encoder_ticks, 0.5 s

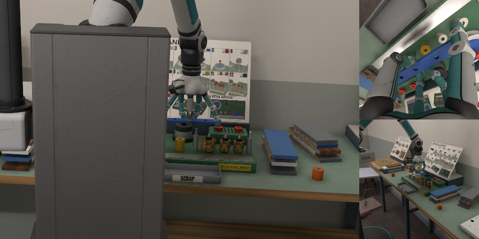R joints 32 36 109 -1 34 -24, 485 -269 107, 0 -1 -100, 99 -13 0, 27, tips 0 -21 145, 94 -30 143, 12 18 145, -12 17 145, -89 -29 145. Torso joints 830. Base. Camera -1178 -19 646, 94 -12 -31, -11 -99 5
2412,2462,3293,2037,2434,1777,27,0,-21,145,94,-30,143,12,18,145,-12,17,145,-89,-29,145,830,0,0,2048

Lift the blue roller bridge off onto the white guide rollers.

2280,2474,3355,2040,2362,1906,12,0,-9,139,94,-30,144,8,8,140,-8,8,140,-89,-29,145,830,0,0,2048
